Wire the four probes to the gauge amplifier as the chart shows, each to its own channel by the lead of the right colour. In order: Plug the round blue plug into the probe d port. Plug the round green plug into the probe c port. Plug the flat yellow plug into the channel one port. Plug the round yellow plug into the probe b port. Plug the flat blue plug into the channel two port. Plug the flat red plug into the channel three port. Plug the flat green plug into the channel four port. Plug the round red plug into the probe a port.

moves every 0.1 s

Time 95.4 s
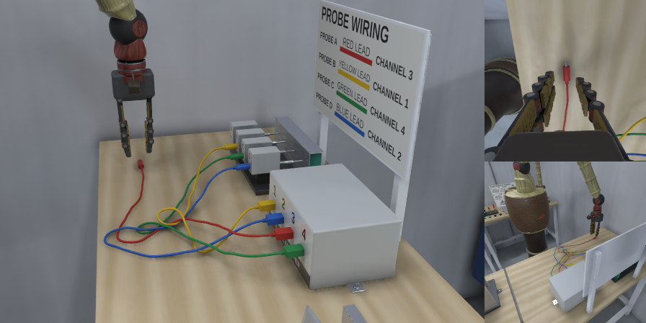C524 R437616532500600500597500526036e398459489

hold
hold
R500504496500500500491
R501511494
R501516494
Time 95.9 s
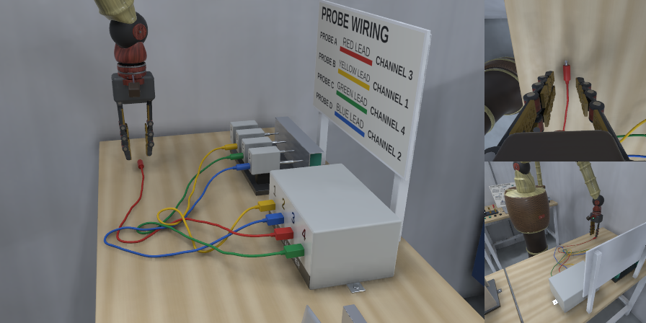C524 R438619531499600500597501526036e399460489

R501515497
R500512498
R499508498500499499497
R500505499
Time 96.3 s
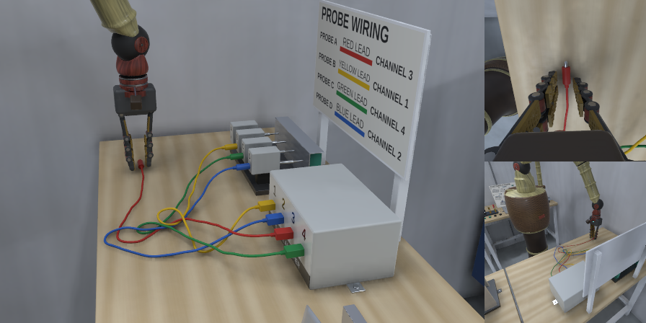C524 R438625530500600500596500527024e400465490

R499504499
hold
R500499499
R500498499500500500490
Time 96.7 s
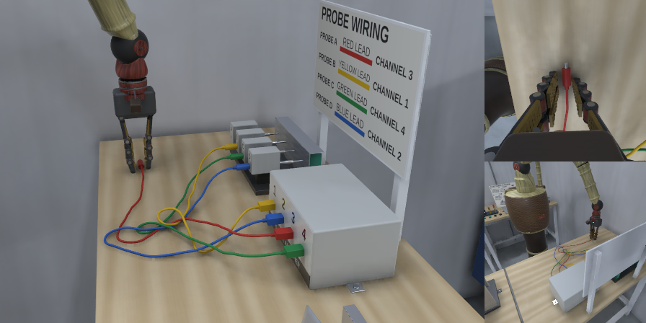C524 R438626530500600500596500527024e400467490

R500498499500500500476
hold
hold
hold
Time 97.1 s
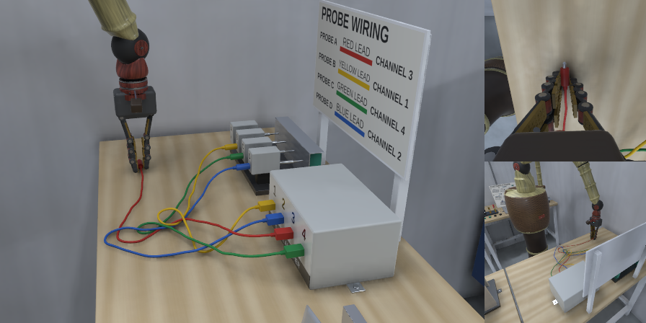C524 R438626531500600499596500527012e400467490

hold
hold
hold
R500490499
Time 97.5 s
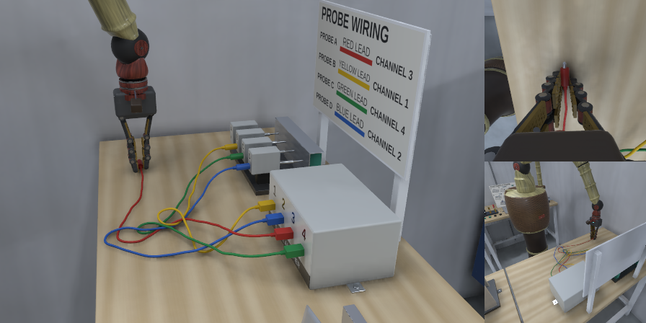C524 R438626530500600499596500527012e400467490

R501480499501502500500
R505469501501510500500
R508464501500519501500
R515465504500529501500
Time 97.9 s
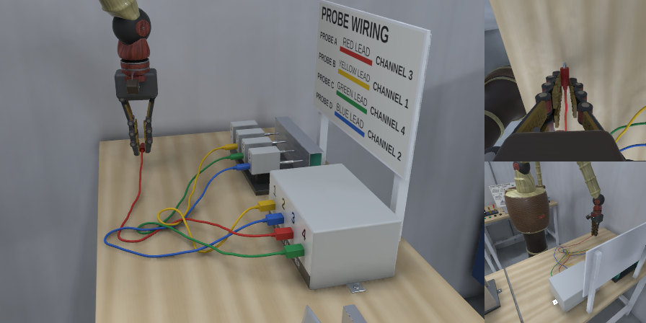C524 R441614531500600501600500508012e399458488

R521471507500536501500
R527480510499540500500
R532486512499541500500
R534493512500542500500
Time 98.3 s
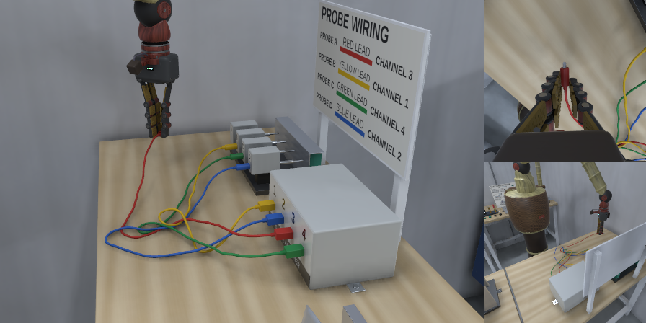C524 R453607536500600500588500452012e402457487

R535495513501543500500
R535499512501543500500
R534501512500541499500
R532506510500537499500
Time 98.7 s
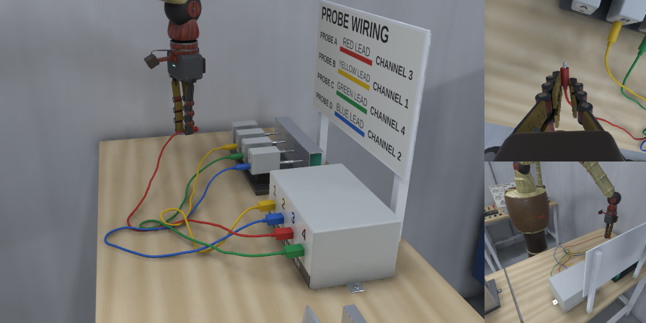C524 R468607541499600499545500411012e408467487

R529510509500530499500
R525514507501519499500
R521514505501508499500
R517509502
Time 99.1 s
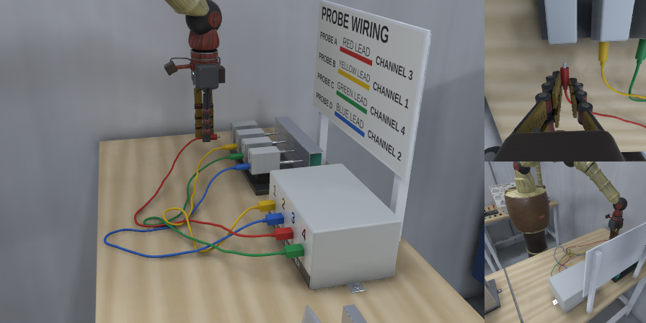C524 R478614545499600500523500403012e413480488

R512502501
R506498500
hold
hold
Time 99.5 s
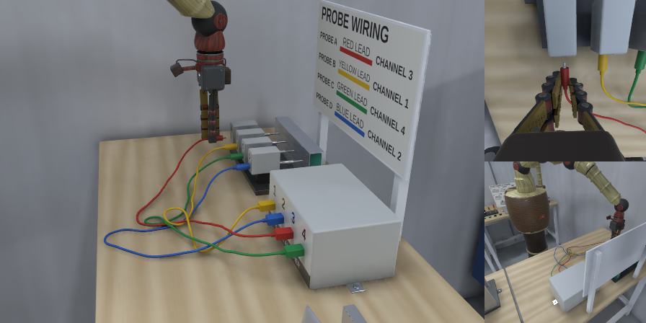C524 R481614545500600500523500403012e415484488

hold
hold
R501498499
R502498500
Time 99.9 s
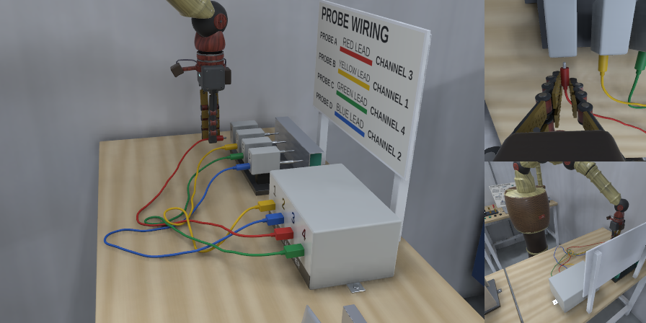C524 R481614545500600500523500403012e415484488

R504498500
R504498500
R505497500
R504498500
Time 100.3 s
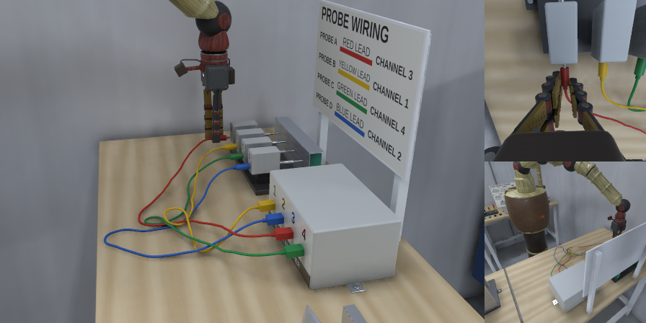C524 R483614546500600500523500403012e415486488

R503498499
R503498499
R504497500
R505497500
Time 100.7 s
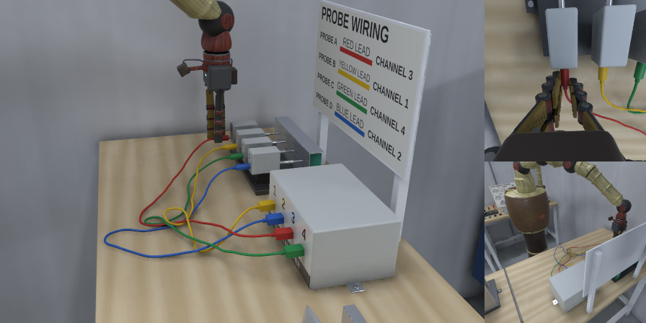C524 R484614546499600500523500403012e416488488

R506497500
R507497500
R508497501
R509497501
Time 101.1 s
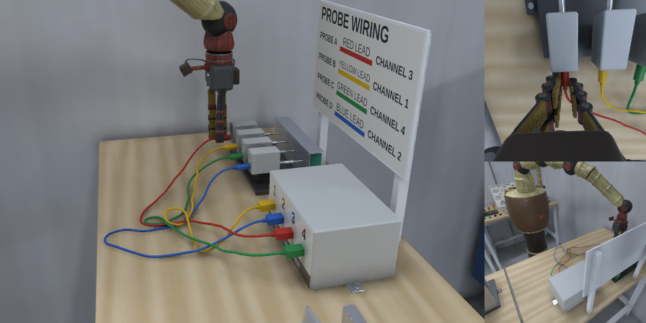C524 R485614546498600499523500403012e417491488

R510496501
R511495501
R509495501
R511494501
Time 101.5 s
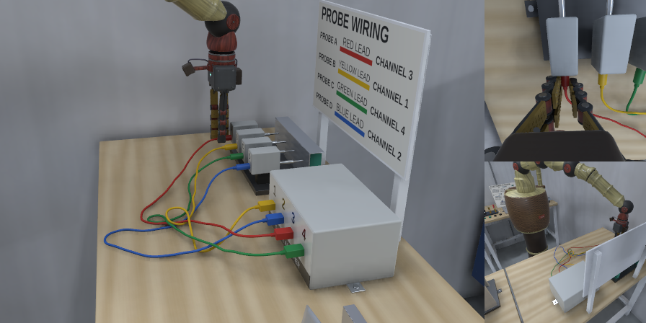C524 R487614547497600499523500403012e417494488

R512494502
R513494502
R513494502
R499498498500500500500
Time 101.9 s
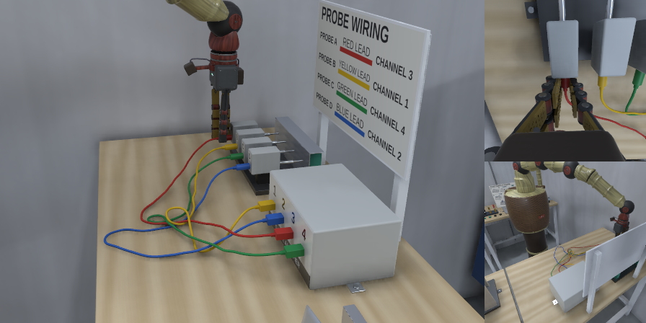C524 R487614547496600499523500403012e418497488

hold
hold
R500498498
hold
hold
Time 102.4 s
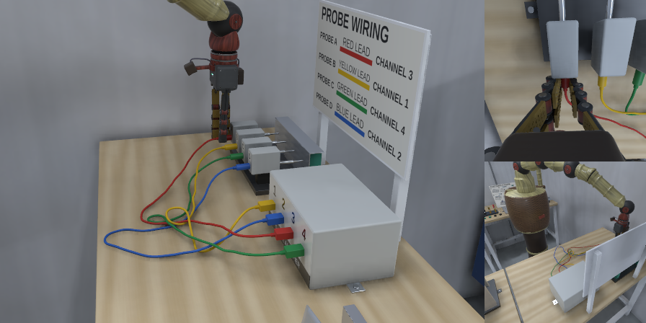C524 R487614547496600499523499403012e418495488

R498498497
R497498497
hold
hold
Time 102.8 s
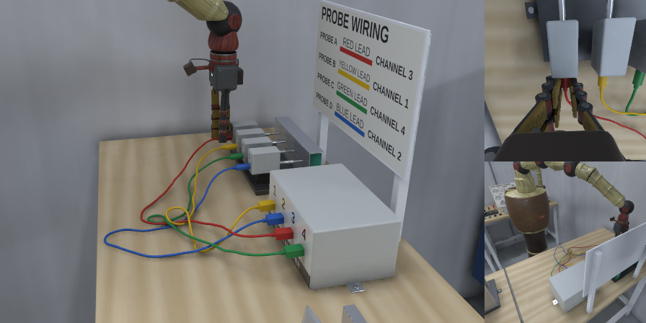C524 R487614547497600499523500403012e417494488

hold
R497498497500500500515
hold
hold
hold
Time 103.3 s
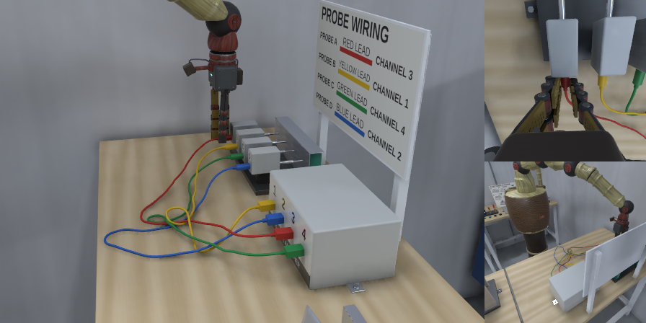C524 R487615547497600499523500403016e417493488

hold
hold
R498494498
R496485498501500499500
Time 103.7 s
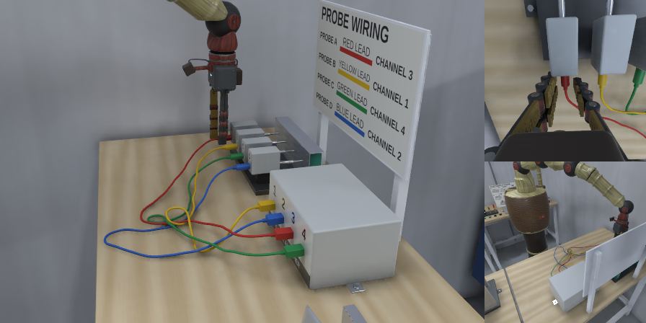C524 R487615547497600499523500403027e417493488

R491473496
R482461494501500498500
R474456492501500498533
R469457491
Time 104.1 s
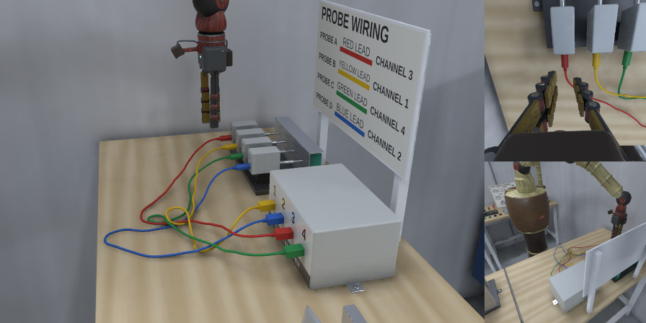C524 R480601545500600501523501403027e413472487

R470465491
R475472493
R481480494
R487486496
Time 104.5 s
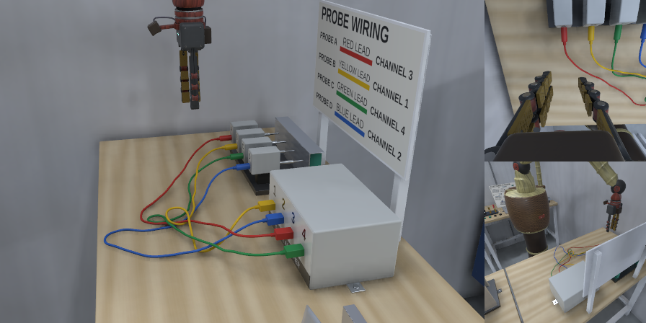C524 R470589542501600501523501403048e406456485

R492492497
hold
hold
R500498498
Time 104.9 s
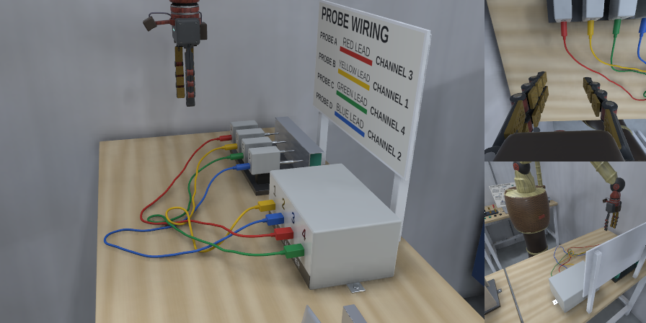C524 R468587542500600500523500403060e405454485

hold
hold
hold
R498497498500500499500
hold
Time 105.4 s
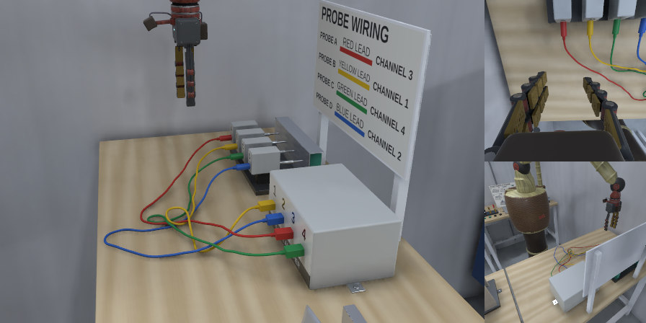C524 R468587542500600500523500403060e405453484

hold
hold
hold
hold
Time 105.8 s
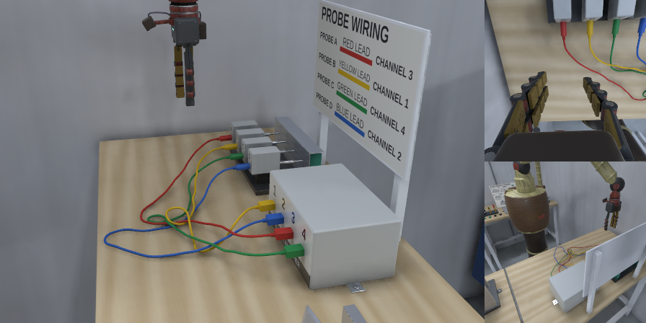C524 R468587542500600500523500403060e405453484

R499498499
hold
hold
hold
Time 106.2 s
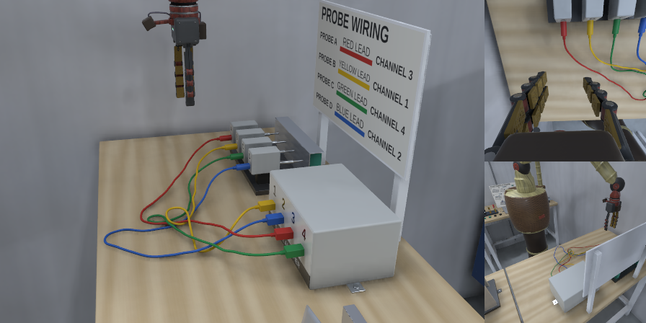C524 R467587542500600500523500403060e405453485

done
